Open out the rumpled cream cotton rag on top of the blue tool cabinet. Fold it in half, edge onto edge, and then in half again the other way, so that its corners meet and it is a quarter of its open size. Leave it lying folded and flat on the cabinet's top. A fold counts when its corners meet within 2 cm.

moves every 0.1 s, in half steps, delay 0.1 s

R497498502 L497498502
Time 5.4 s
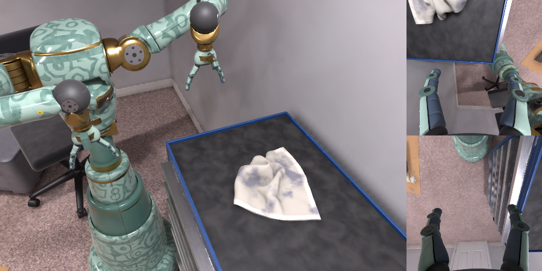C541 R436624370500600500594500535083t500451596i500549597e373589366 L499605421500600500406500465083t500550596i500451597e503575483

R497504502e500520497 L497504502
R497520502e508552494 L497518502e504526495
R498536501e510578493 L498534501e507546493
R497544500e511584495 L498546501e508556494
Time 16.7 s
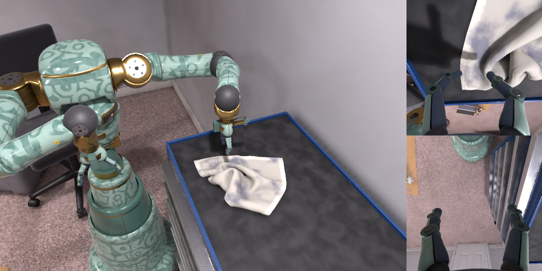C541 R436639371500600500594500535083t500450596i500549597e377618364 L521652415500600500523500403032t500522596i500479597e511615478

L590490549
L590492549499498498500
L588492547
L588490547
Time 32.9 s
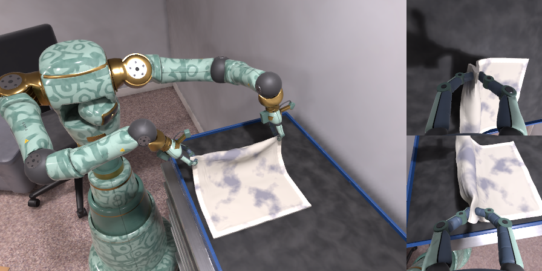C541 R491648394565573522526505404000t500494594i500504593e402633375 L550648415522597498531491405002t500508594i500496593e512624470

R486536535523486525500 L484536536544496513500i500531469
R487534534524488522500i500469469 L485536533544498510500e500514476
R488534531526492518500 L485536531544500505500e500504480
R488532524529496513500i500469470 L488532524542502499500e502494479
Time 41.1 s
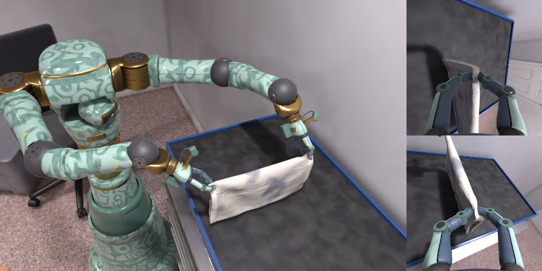C541 R504633358588545486501469405001t500494593i500506594e404626375 L563633380542576450519439423001t500507594i500495593e513616454

R497498502499500498500
hold
hold
hold
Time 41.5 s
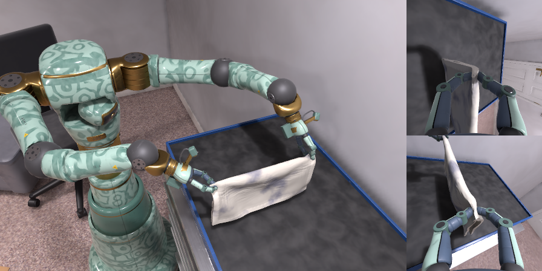C541 R504633358589544486501469405001t500494593i500506594e404626375 L563633380542576450519439423001t500507594i500495593e513616455

L497498502
hold
hold
hold
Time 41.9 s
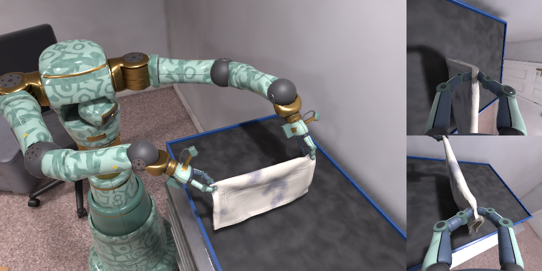C541 R504633358589544486501469405001t500494593i500506594e404626375 L563633380542576450519439423001t500507594i500495593e513616455

hold
hold
hold
hold
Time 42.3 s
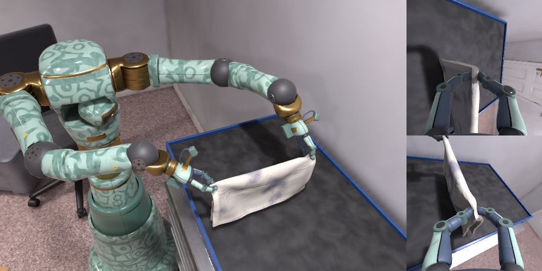C541 R504633358589544486501469405001t500494593i500506594e404626375 L563633380542576450519439423001t500507594i500495593e513616455

hold
hold
hold
hold
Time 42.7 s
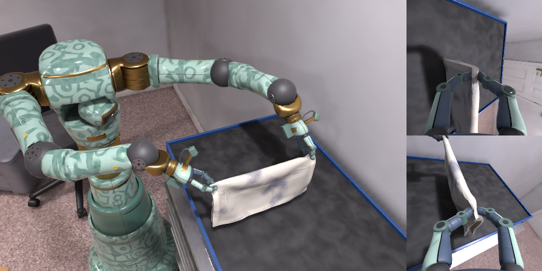C541 R504633358589544486501469405001t500494593i500506594e404626375 L563633380542576450519439423001t500507594i500495593e513616455

hold
hold
hold
hold
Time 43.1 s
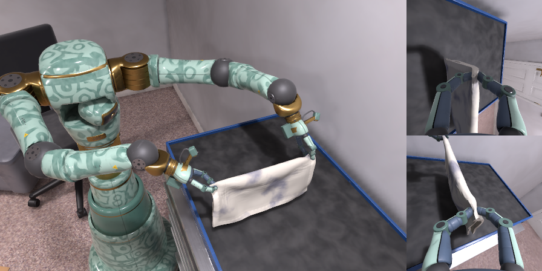C541 R504633358589544486501469405001t500494593i500506594e404626375 L563633380542576450519439423001t500507594i500495593e513616455

hold
hold
hold
hold
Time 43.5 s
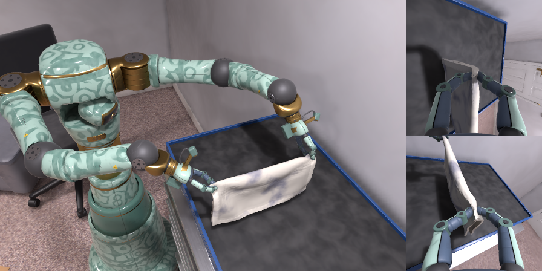C541 R504633358589544486501469405001t500494593i500506594e404626375 L563633380542576450519439423001t500507594i500495593e513616455

hold
hold
hold
hold
